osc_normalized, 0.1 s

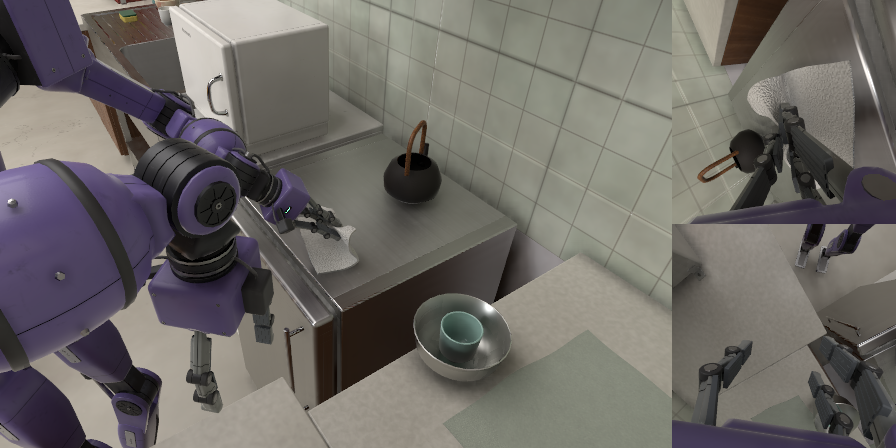R 499 -160 250, 0 0 -100, 0 100 0, 88. L 512 332 74, 65 37 -67, -57 -34 -75, 3. Camera 693 -460 728, -16 76 -63, 98 21 0

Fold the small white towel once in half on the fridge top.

[0.000, 0.000, 0.000, 0.000, 0.000, 0.000, -0.38, -0.031, -0.015, -0.062, 0.043, -0.070, 0.000, 0.90]
